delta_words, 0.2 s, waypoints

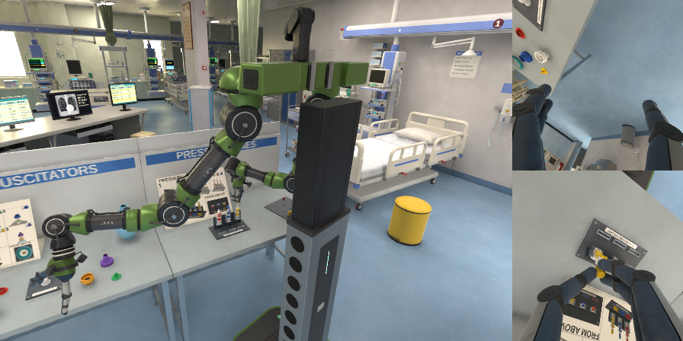R -87 783 1400, -3 100 -7, -42 -8 -90, 1, tips 0 -9 144, 12 9 146, -12 10 146. L -646 731 659, -45 88 -17, 82 34 -46, 126, tips 0 75 145, 12 -73 147, -12 -73 147. Base. Camera 1717, 1 39 92, 100 -2 0

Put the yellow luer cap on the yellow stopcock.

R left 2 down 4 near 1 tipaway 0 close 1t500505498i500497500m500494498 L right 0i500500500m500500500 B500500500
